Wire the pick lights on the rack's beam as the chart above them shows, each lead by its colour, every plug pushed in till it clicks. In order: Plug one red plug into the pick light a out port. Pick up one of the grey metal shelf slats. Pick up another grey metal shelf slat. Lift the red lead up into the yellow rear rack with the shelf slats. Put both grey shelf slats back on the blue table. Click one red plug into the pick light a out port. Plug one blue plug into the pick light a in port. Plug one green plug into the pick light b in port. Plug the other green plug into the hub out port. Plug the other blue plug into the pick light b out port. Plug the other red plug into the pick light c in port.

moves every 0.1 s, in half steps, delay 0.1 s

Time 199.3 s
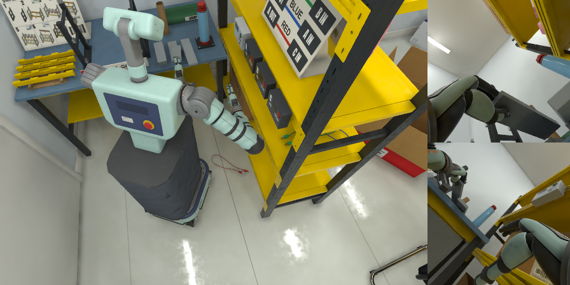C560 R505772494480543588488410541081t513489603i518589604m504590605e529735386 L429738528477499597499600501009t512473604i518451605m503451606e367753478

hold
hold
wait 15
Lt503483494
hold
hold
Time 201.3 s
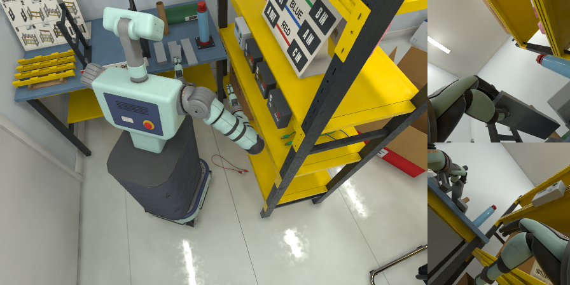C560 R505772494480543588488410541081t513489603i518589604m504590605e529735386 L429738528477499597499600501009t513473604i518451605m503451605e367753478

hold
hold
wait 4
Lt501484495m501507496
hold
hold
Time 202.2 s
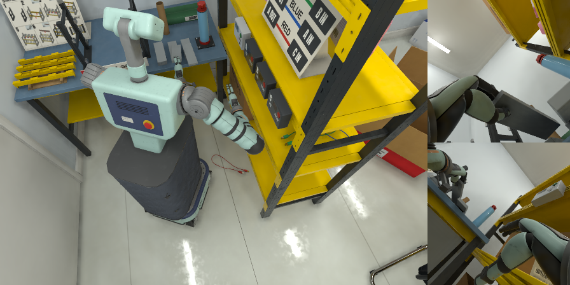C560 R505772494480543588488410541081t513489603i518589604m504590605e529735386 L429738528477499597499600501009t513473604i518451605m503451605e367753478

hold
hold
hold
hold
hold
